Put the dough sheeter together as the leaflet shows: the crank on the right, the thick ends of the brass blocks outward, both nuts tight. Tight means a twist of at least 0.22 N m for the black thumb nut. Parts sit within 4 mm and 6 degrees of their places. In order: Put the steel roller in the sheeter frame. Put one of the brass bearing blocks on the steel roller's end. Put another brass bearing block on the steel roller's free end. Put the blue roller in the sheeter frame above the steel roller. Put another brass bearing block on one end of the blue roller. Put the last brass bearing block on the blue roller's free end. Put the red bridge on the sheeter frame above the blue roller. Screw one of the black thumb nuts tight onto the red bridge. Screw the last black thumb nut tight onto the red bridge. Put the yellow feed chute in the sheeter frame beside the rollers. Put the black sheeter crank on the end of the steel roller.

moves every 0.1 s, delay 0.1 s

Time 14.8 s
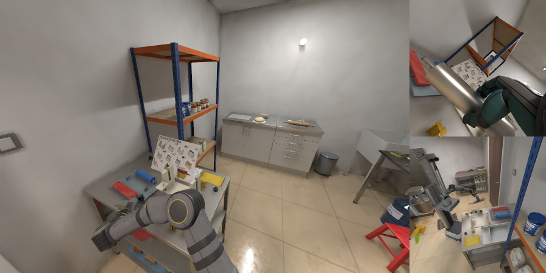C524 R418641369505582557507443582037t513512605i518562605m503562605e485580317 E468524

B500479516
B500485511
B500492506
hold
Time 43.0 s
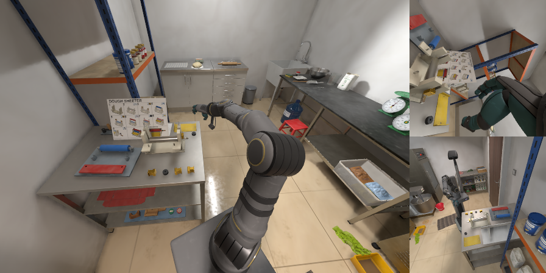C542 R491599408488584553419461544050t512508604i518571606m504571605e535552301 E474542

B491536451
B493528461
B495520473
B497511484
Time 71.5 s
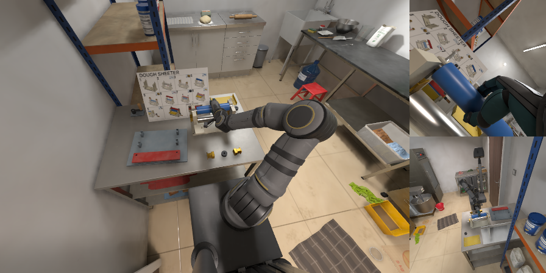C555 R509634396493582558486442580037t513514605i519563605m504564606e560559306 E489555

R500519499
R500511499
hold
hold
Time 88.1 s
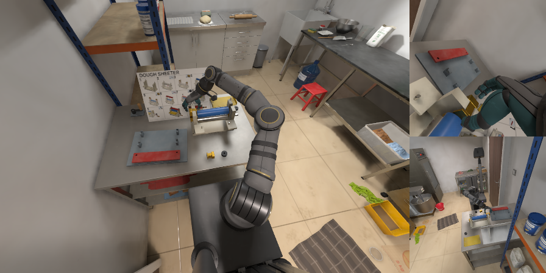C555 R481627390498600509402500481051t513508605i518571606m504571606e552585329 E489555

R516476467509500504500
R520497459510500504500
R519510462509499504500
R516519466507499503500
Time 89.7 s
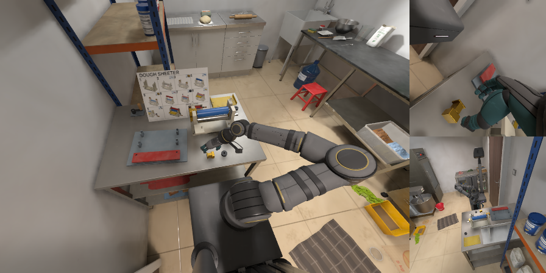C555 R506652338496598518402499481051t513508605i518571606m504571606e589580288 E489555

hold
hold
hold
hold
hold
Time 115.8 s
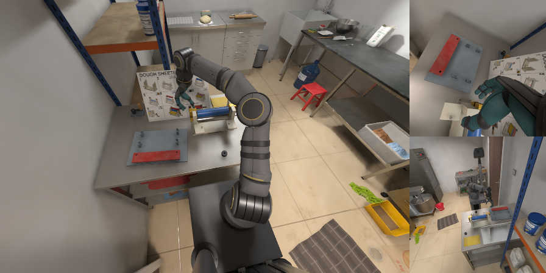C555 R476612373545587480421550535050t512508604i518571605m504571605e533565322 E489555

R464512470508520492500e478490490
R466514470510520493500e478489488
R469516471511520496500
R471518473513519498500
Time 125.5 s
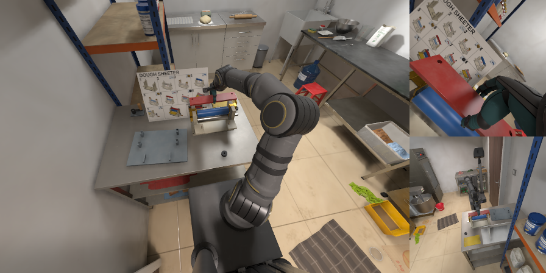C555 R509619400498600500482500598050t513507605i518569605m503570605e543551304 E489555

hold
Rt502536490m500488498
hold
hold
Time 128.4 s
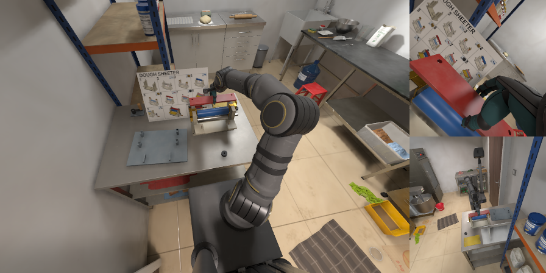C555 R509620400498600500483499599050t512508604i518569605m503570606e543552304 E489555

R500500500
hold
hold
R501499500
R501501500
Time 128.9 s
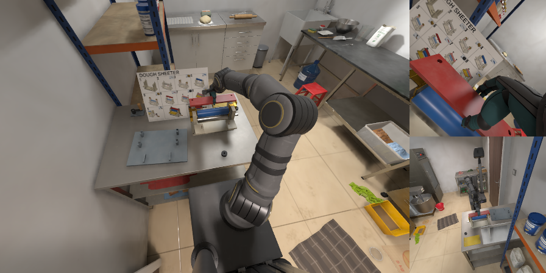C555 R509620400499600501483499599050t512508604i518569605m503570606e542551304 E489555

R501502500
R500503500
R500504500
R500505500
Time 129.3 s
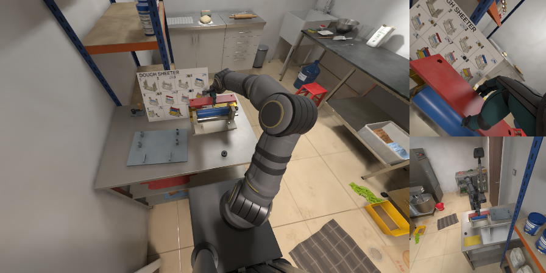C555 R509621400499600501483499599050t512508604i518569605m503570606e542552304 E489555

R501505500
R500504500
R500503500
hold
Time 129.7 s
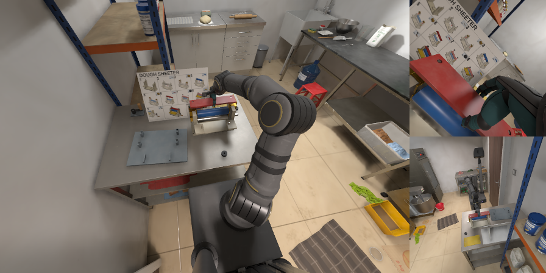C555 R509624401499600501483499599050t512508604i518569605m503570606e542552305 E489555

Rt505536491
hold
hold
R501503500
R501508499
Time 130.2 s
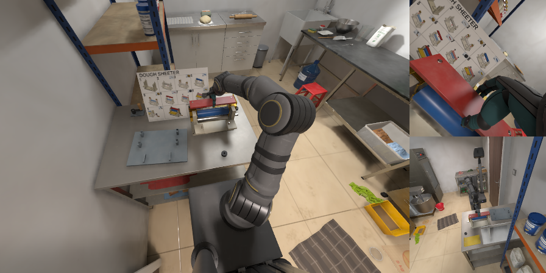C555 R509624401499600501483499599050t513507605i518569605m503570606e542552305 E489555

R500512499e502503504
R500511500
hold
R501502500
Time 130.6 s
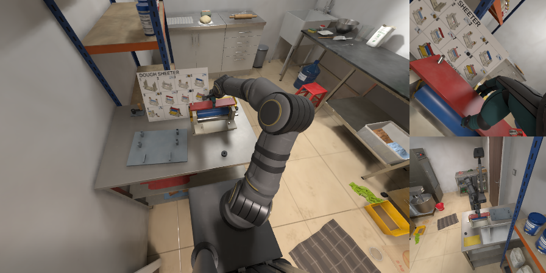C555 R509628401499600501483499599050t513507605i518569605m503570606e542553306 E489555

hold
R501499500500501500500
hold
hold
hold
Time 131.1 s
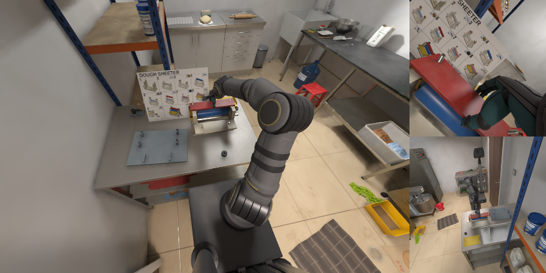C555 R509629401499600501484499599050t513507605i518569605m503570606e542553307 E489555

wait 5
R501501500t501519498i499487499m500493499
Rt500499500i500499500m500499500
Ri500501500m500501500
Rt500499500i500502500m500502500
Rt500499500i500502500m500502500
Rt500498500i500502500m500503500
Rt500493500i500508500m500508500
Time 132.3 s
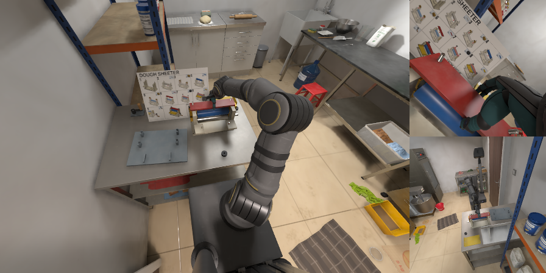C555 R509629401499600501484499599055t513505604i518572605m503573606e542553307 E489555

R500499500t500493500i500509500m500508500
Rt500496500i499505500m500504500
hold
Rt500501500
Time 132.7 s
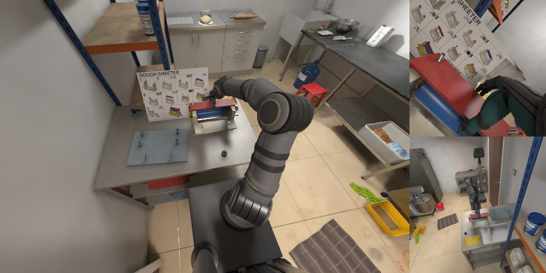C555 R509629401499600501484499599069t512498604i518580606m503580606e542553307 E489555

Ri500499500
R500494500
R500485500
R502472496501497500500
R504462490503492499500
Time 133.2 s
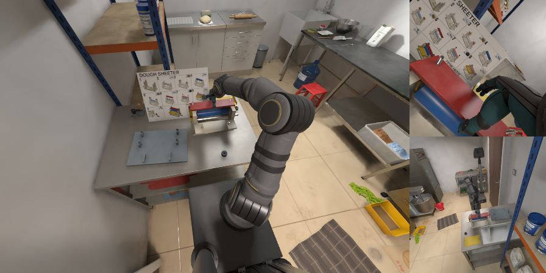C555 R509626401499600501484499599068t512499605i518579606m503580606e542553306 E489555

R506464482504486499500
R507478476505482498500
R508496473506480498500
R508509473506479498500
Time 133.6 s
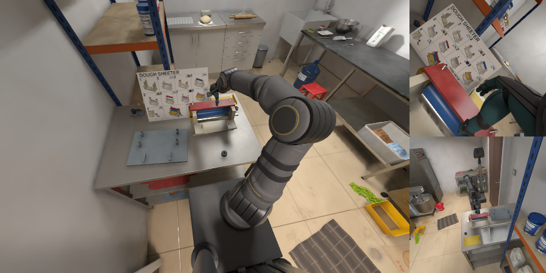C555 R511616394501600506468494595068t512499605i518579606m503580606e545549298 E489555

R508513475506480499500
R507514479504483499500
R506514481504485499500
R506517479503484499500
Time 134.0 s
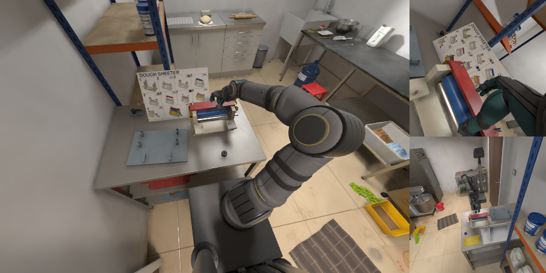C555 R513620386501599513447489584068t512499605i518579606m503580606e553548291 E489555

R507520476503481499500
R509521473502479499500
R509522472501477498500e547531493
R509523472500477498500
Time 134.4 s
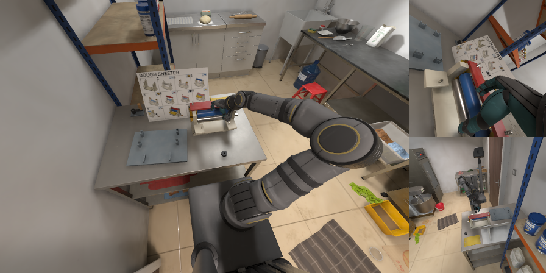C555 R516627378499599517429487570068t512499605i518579606m503580606e566554288 E489555

R509523472499477498500
R508523472498477498500
R508523472498477498500
R508523472497477497500
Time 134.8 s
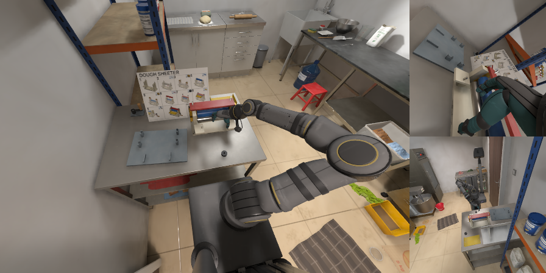C555 R519634368497599516412489547068t512499605i518579606m503580606e580566286 E489555

R509523472496478497500
R509523472495478497500
R508523473495478497500
R508523473495477497500
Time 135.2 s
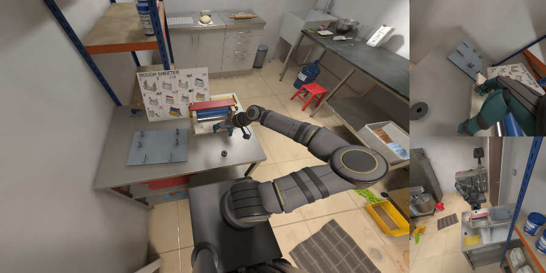C555 R522643357496599511403494522068t512499605i518579606m503580606e587575284 E489555

R508522473495477497500
R508522473494478497500
R507520476494480497500
R505517481495483497500
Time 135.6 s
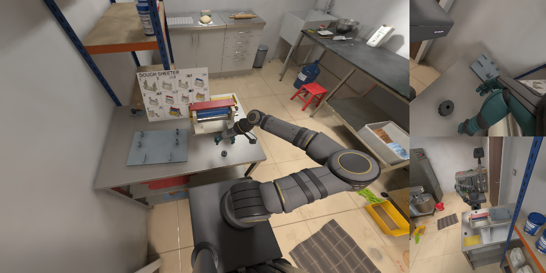C555 R525651348497600504400498495068t512499605i518579606m503580606e590582285 E489555

R504511487496488497500
R502506493
hold
R500500500500500500500
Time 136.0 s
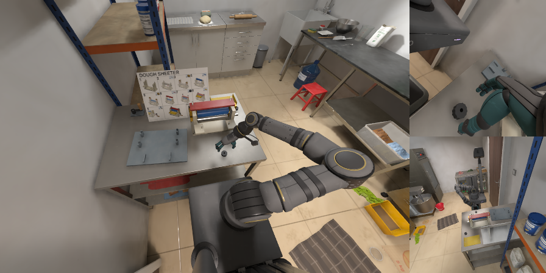C555 R526655343500600500402500482068t512499605i518579606m503580606e590584287 E489555

hold
hold
R500509500t500505500i500496500m500496500
R500518500
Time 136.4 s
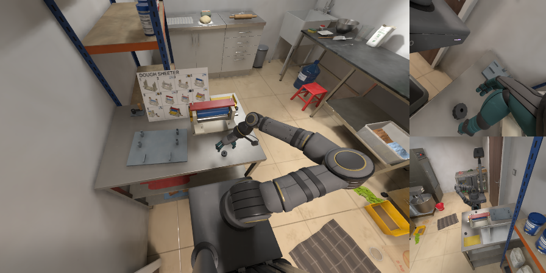C555 R526655343500600500402500482068t512499605i518579606m503580606e590584287 E489555

R500527500t500505500i500496500m500496500
R500529500t500505500i500496500m500495500
R500527500i500496500
R500522500t500508500i500496500m500498499
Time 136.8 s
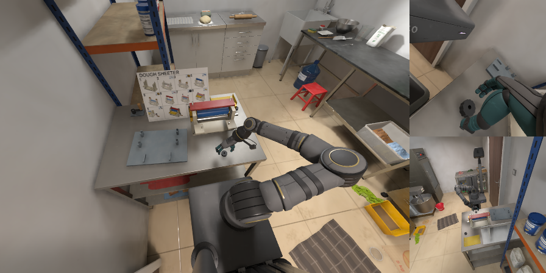C555 R526664343500600500402500482056t513505605i518574606m503574606e591586290 E489555

R500513501t500501500i500499500m500499500
R500506501t500507500i500496500m500496500
Rt500498500i500500499m500499500
Rt500497500i500501500
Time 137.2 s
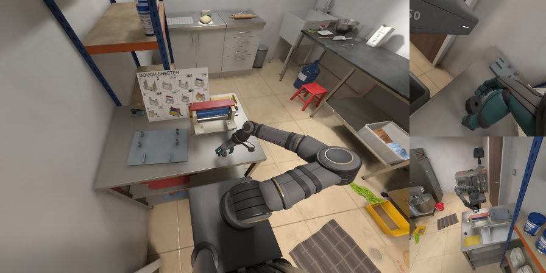C555 R526668343500600500402500482047t513511605i518570606m504571606e591589291 E489555

hold
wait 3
R499500501
hold
hold
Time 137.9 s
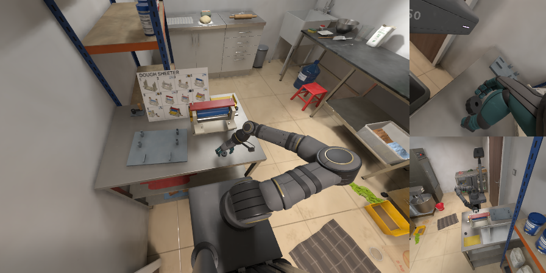C555 R526668343500600500402500482052t513507605i518572606m504571605e591589292 E489555

hold
Rt500502500i500498500m500497500
Rt500505500i500496500m500495500
Ri500496500m500495500
Rt500504500i500496500m500495500
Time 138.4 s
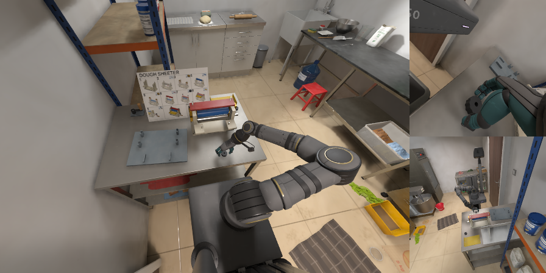C555 R526668343500600500402500482046t513510605i518569606m504568605e591589292 E489555

Rt500504500i500495500m500495500
Rt500504500i500495500m500495500
Rt500504500i500495500m500495500
Rt500504500i500494500m500495500
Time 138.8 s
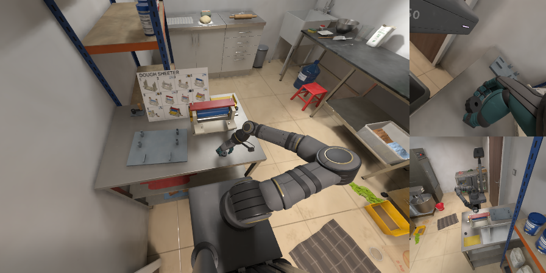C555 R526668343500600500402500482036t513514605i518564606m504562605e591589292 E489555

Rt500504500i500494500m500495500
Rt500505500i500494500m500495500
R500499500t500500499m500500499
R500495500t501513497i500492498m500496498
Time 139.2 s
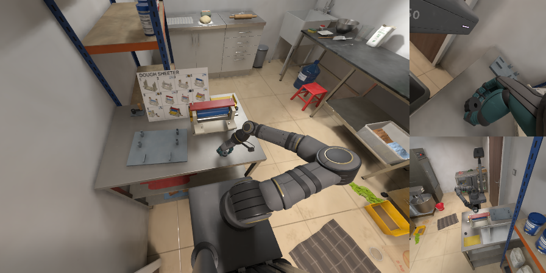C555 R526668343500600500402500482029t513516605i518558606m504558606e591589292 E489555

R500490500t502527492i499484495m500492497
R500486500t504536486i499479491m500488496
R499486500t504534487i499479491
R499490501t504534486i500477491m501487495
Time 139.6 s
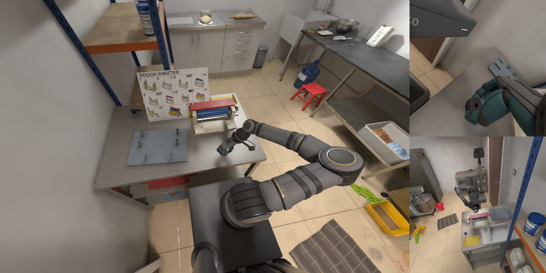C555 R526665343500600500402500482025t513519604i517556605m503557605e591587291 E489555

hold
Ri499478491
R500500500
Rt504531488i495483493
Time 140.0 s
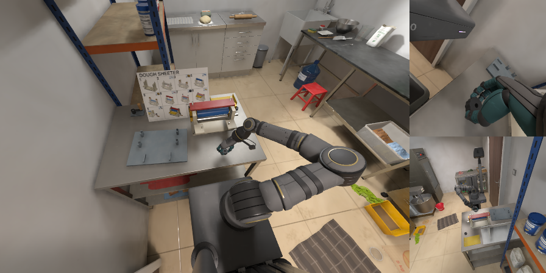C555 R526663343500600500402500482024t512519604i522553605m504558605e591586290 E489555

R500497500t504525492i495488496m500489497
R499485502500501500500e500497496
R497469504500502500500t504525492i497486495e499491493
R492455511500506500500
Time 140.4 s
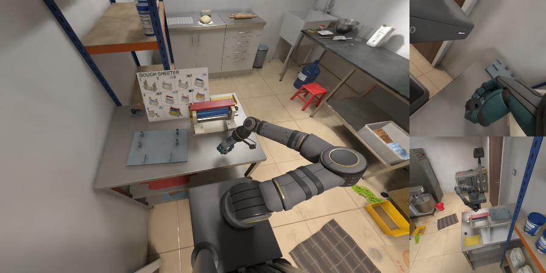C555 R526661343500600500402500482025t513519604i519555605m503557606e591586290 E489555

R486447518500510500500
R478448528500515500500t502528490i498483493m501489495
R473454533500518500500t502531488i498481492m502488495
R474466533500518501500t503534486i499479491m502487494
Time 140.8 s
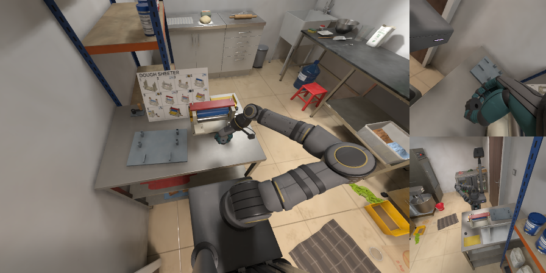C555 R520643350500600500400500495024t514519604i518555605m502557605e588579289 E489555

R477476529500516501500
R477479530500517501500m501487495
R474478534500519500500
R470475538500521500500t502531488i495483493m500487495
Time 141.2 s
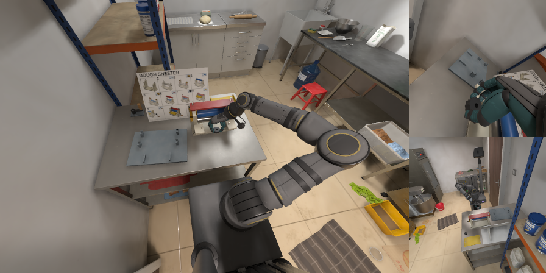C555 R512634360500600500401500516023t514519604i522553605m504557605e582572295 E489555

R467474540501522500500t503534486i495481492m500486494
R466473541501523500500
R467474542501523500500t504534486
R470475539501522500500m502486494
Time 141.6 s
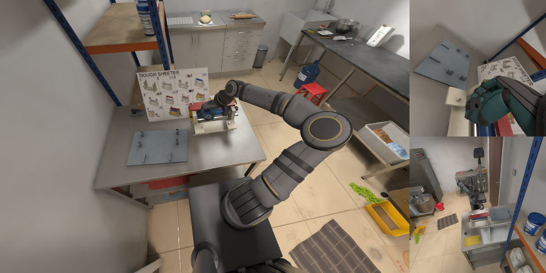C555 R500625374500600500409501542023t513519604i521553605m502557605e570564302 E489555

R473478535501520500500
R475480532501518500500
R476482531501518500500
R474484534501519500500
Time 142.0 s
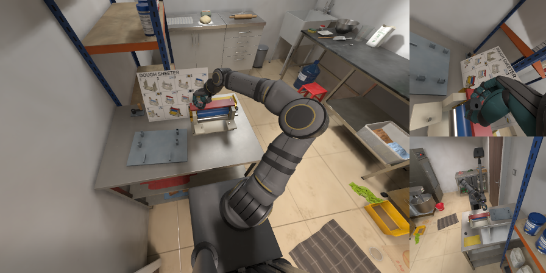C555 R491617386500600500422500562023t513519604i522553605m504558605e557558307 E489555

R472489536501520500500
R477501530501517500500
R485513520501511500500
R494514510501506500500t505534485i495480491
